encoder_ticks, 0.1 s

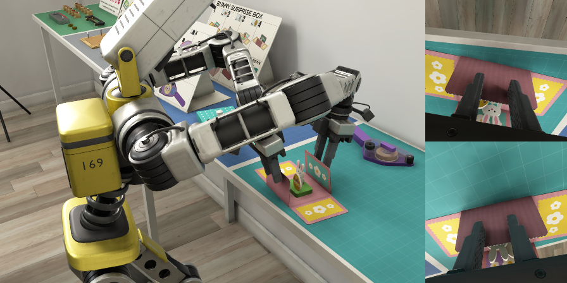R joints 112 15 -121 71 -51 86 40, 480 -100 67, -25 -2 -97, 7 -100 0, 29. L joints 103 -6 -94 98 89 -88 108, 342 -110 68, 25 2 -97, -7 100 0, 31. Torso joints 340. Base. Camera -92 -1053 713, 26 84 -47, 95 -32 -5
3324,2223,667,2856,1467,3029,2504,29,3225,1976,982,3164,3056,1050,3282,31,340,0,0,2048

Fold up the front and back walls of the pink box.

3316,2212,669,2827,1467,3038,2491,29,3226,1973,984,3175,3057,1048,3296,31,340,0,0,2048
